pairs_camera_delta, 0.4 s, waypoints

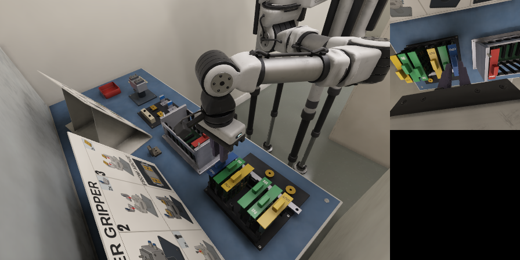R 64 61 491, 12 72 68, -65 -47 60, 16. Base. Camera 535, -12 -72 -68

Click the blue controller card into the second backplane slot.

position x=+5 y=+25 z=+24 rotation rx=+0.3 ry=+1.9 rz=+2.4 | base forward=+0 left=+0 turn_left=+0.0
